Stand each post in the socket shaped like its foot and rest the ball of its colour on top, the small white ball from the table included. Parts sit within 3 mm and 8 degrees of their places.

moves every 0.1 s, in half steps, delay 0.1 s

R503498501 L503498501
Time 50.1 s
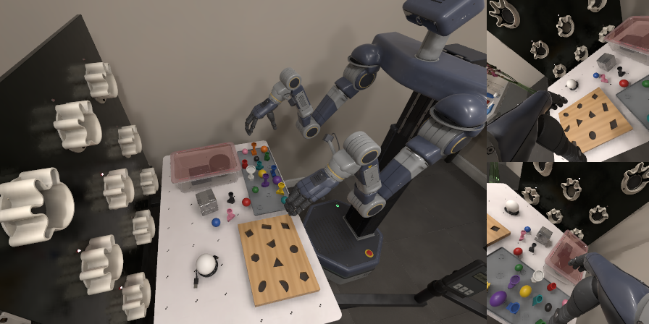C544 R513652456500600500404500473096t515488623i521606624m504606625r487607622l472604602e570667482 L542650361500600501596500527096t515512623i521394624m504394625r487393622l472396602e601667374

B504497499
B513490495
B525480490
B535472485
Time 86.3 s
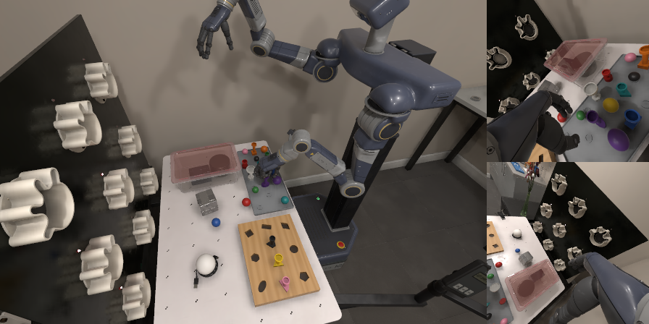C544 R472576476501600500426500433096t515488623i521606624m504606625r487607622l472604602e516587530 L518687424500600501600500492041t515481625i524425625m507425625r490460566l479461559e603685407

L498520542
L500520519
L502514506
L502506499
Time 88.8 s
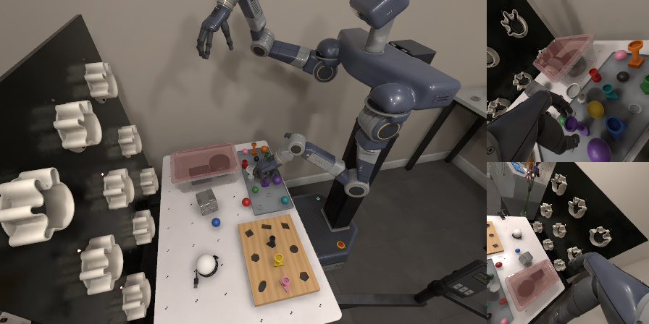C544 R472576476501600500426500433096t515488623i521606624m504606625r487607622l472604602e516587530 L517699432500600501600500492039t515480625i524426625m507426625r490460566l479461559e608684408

Lt500495500i500505500m500505500
Lt500497499i500502500m500501500
Lt500492498i499504499m500503499r500500498l500500499
L502496499t500491498i499504499m500504499r500500497l501500497
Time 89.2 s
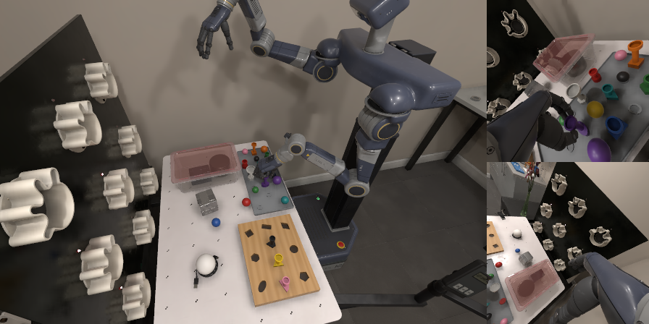C544 R472576476501600500426500433096t515488623i521606624m504606625r487607622l472604602e516587530 L517699432500600501600500492027t515474625i524432626m507432625r490460566l479461559e608684408

L501476496500496500500t500495499m500503499
L500454487500494500500r500500497l501499497
L497440463500490500500r500500497
L496436434500486500500l500500498
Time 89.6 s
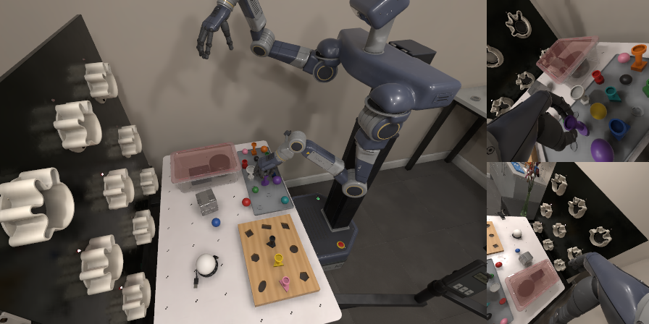C544 R472576476501600500426500433096t515488623i521606624m504606625r487607622l472604602e516587530 L517694431500600501600500494024t515472624i524433625m507433625r490460563l479461556e605685407

L495446416500482500500t501495499r500499498l500500498
L496460407500480500500
L497470403500480500500
L496474401500480500500t501494499r499499498l500499499
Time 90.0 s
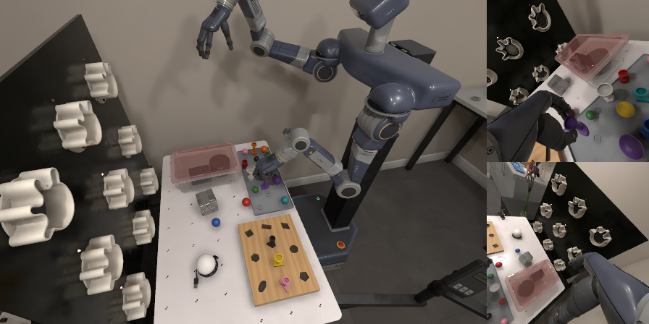C544 R472576476501600500426500433096t515488623i521606624m504606625r487607622l472604602e516587530 L515683414500600501600500507024t515472624i524433625m507433625r491459560l479460554e598684406

L494478399498478501500
L495484397498476501500m500503499
L497490396500476500500t500493498r500499499e473492475
L497492396500476500500i500504499
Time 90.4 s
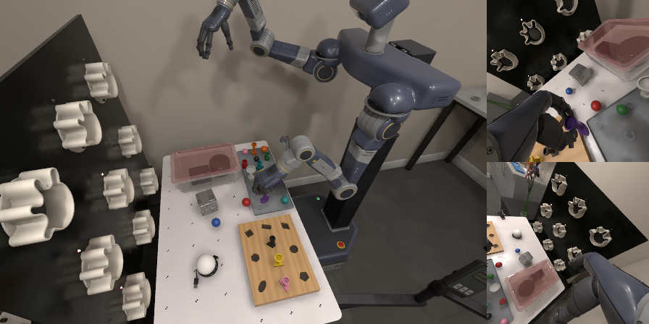C544 R472576476501600500426500433096t515488623i521606624m504606625r487607622l472604602e516587530 L514678392500600501597500524024t515472624i524433625m507433625r490458558l479459553e592683404

L495494397498476501500t500492498r500499499l500499499
L494496399498476501500
L494500399500476500500r500499498l500499499
L495502397500478500500i499504499m499504499
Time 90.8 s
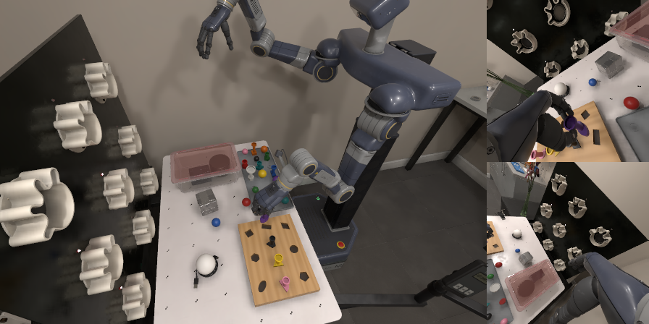C544 R472576476501600500426500433096t515488623i521606624m504606625r487607622l472604602e516587530 L512677369500600501591500541024t515472624i524433625m507433625r490457557l478458552e586682398

L495504397498478501500
L496506399498478501500
L496508399498478501500
L494512399498480501500
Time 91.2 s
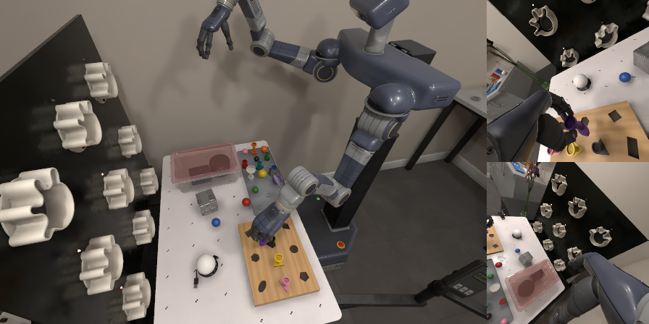C544 R472576476501600500426500433096t515488623i521606624m504606625r487607622l472604602e516587530 L511678346500600501583499555024t515472624i524433625m506434625r490457556l478458551e581679392

L495520401498480501500
L494526406498482501500
L495534424498484501500
L499542448498488501500
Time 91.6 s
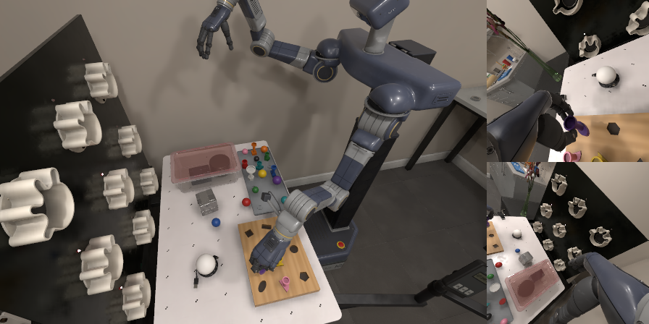C544 R472576476500600500426500433096t515488623i521606624m504606625r487607622l472604602e516587531 L509683325500600501574499567024t515472624i524433625m506434625r490457556l478458551e576674385

L501540477
L501532496
L501518502
L501508504
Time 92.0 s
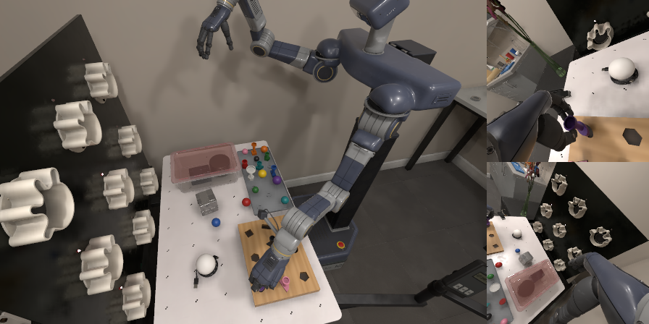C544 R472576476501600500426500433096t515488623i521606624m504606625r487607622l472604602e516587531 L509691317500600501571499571024t515472624i524433625m506434625r490457556l478458551e577675384

hold
hold
hold
L503500501
hold
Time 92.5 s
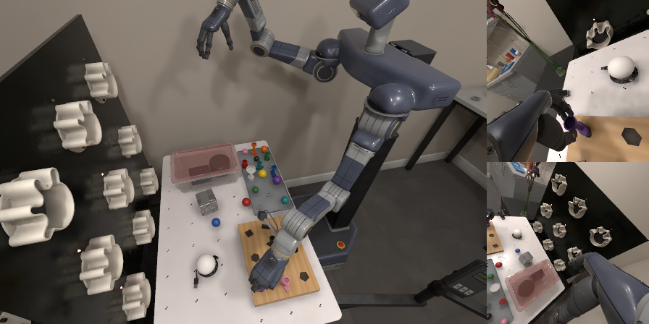C544 R472576476501600500426500433096t515488623i521606624m504606625r487607622l472604602e516587530 L509692317500600500571500571024t515472624i524433625m506434625r490457556l478458551e577675385

L505500503499498503500
L506502506497498505500
L506506506
L503508503
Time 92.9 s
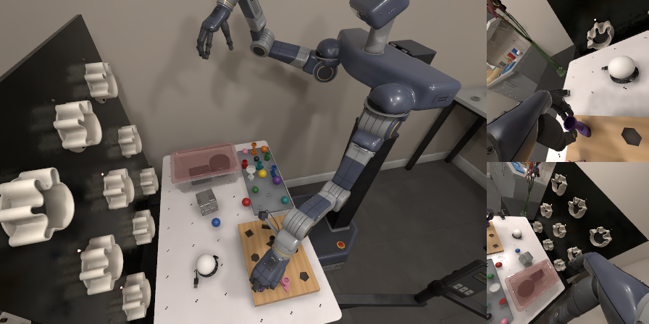C544 R472576476501600500426501433096t515488623i521606624m504606625r487607622l472604602e516587530 L509693318498600500570501571024t515472624i524433625m506434625r490457556l478458551e578676386

L503510501
L503512501
L502510499
L502510499
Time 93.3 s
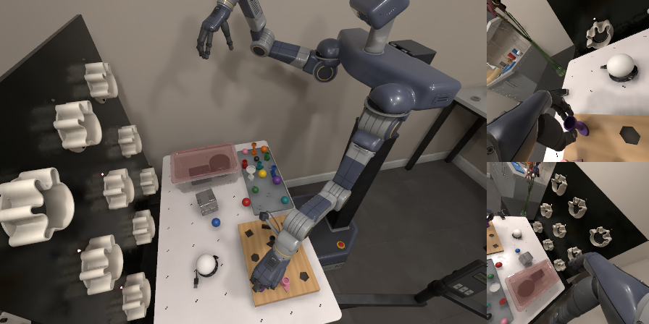C544 R472576476501600500426500433096t515488623i521606624m504606625r487607622l472604602e516587530 L509695318498600499570502571024t515472624i524433625m506434625r490457556l478458551e579677387

L503508501
L503504501
hold
hold
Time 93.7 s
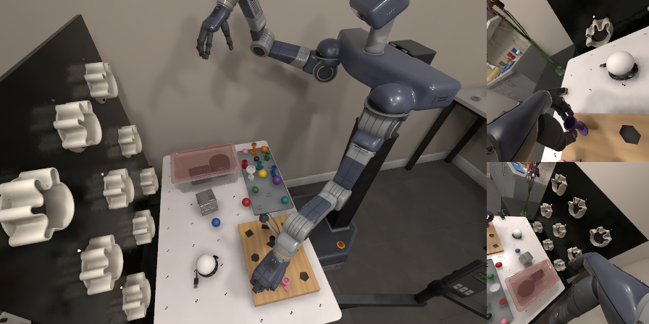C544 R472576476501600500426500433096t515488623i521606624m504606625r487607622l472604602e516587530 L509697318498600499570502571024t515472624i524433625m506434625r490457556l478458551e580677387

L501500502t501496499i500503499m500502499
L500502500t500499500i500501500m500501500
L503500501t500501500i500498500m500499500
L503496501t500502500i500497500m500497500
L503490501t500504500i500496500m500496500
L502478506t500507500i500494500m500494500r500501502l500501501
L504468528i500496500r500502503l500502504
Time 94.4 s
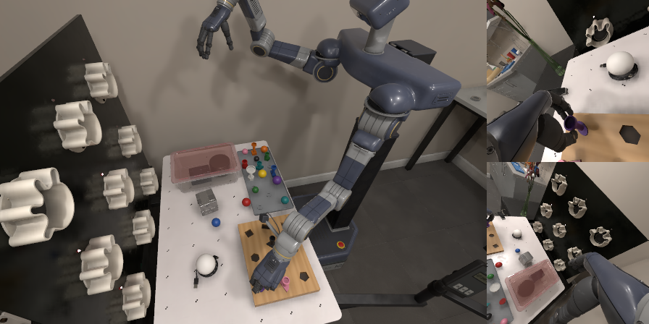C544 R472576476501600500426500433096t515488623i521606624m504606625r487607622l472604602e516587530 L509697318498600499570502571029t515475624i524430625m506431625r490457556l478458551e580677387

L507464556500502500500r500502506l501502505
L513470584500504500500r500500504l500501503
L516478600500506500500r500501503l500500502
L516484604502506499500r500500502l500500502
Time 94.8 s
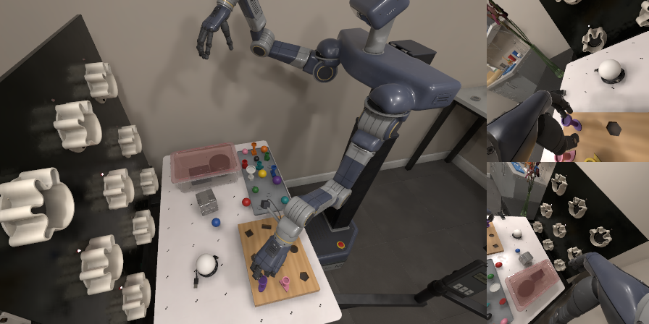C544 R472576476501600500426501433096t515488623i521606624m504606625r487607622l472604602e516587530 L511690329498600499571502570039t515480624i524426625m506426625r490459561l478460556e582679391

L516488604502506499500r500500502
L516492606502506499500r500500502l501500502
L514494607501506497500r500500502
L514496605501506497500
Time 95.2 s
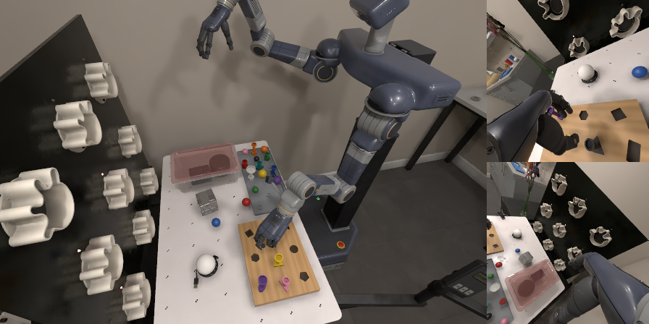C544 R472576476501600500426501433096t515488623i521606624m504606625r487607622l472604602e516587530 L514687352497600499574502567039t515480624i524426625m506426625r490459564l478460558e590683400

L516496604502508499500r500501501l500501501
L516498606502508499500r500501501
L514500607502506499500
L516500604502506499500
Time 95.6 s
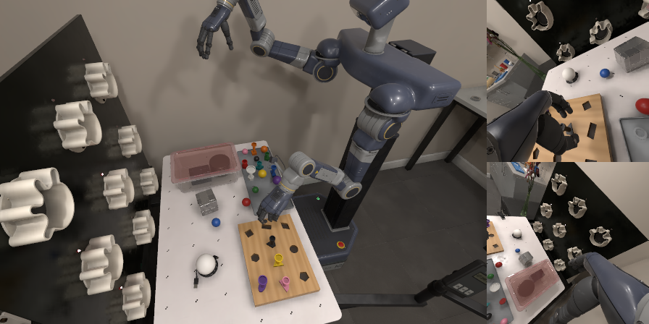C544 R472576476501600500426501433096t515488623i521606624m504606625r487607622l472604602e516587530 L517687374498600500577502563039t515480624i524426625m506426625r490460566l478461559e598684406

L516500604499508498500
L516502604499508498500
L516504604502506499500
L516504604502506499500
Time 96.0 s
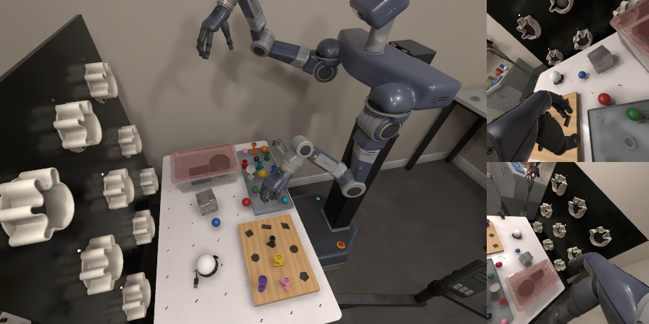C544 R472576476501600500426500433096t515488623i521606624m504606625r487607622l472604602e516587530 L520687397499600499580501559039t515480624i524426625m506426625r490460566l478461560e604685408

L516506604502508499500
L516506604502508499500
L516508604501506497500
L516510604499506498500
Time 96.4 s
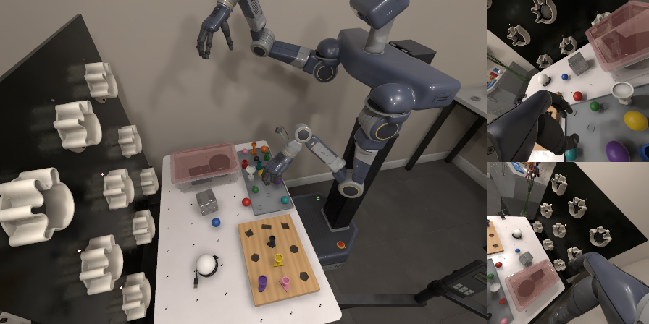C544 R472576476501600500426500433096t515488623i521606624m504606625r487607622l472604602e516587530 L524688420499600500583501555039t515480624i524426625m506426625r490460566l478461560e602685407

L516512600
L515514590502504499500
L514516573502504499500
L510518547502504499500
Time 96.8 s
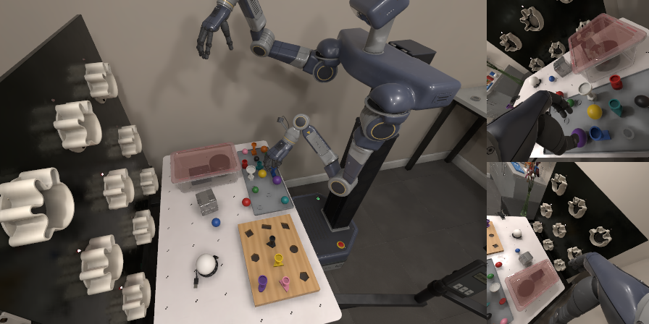C544 R472576476501600500426500433096t515488623i521606624m504606625r487607622l472604602e516587530 L527691442499600500585501553039t515480624i524426625m506426625r490460566l478461560e594684409

L506518525
L503514510
L503508501
hold
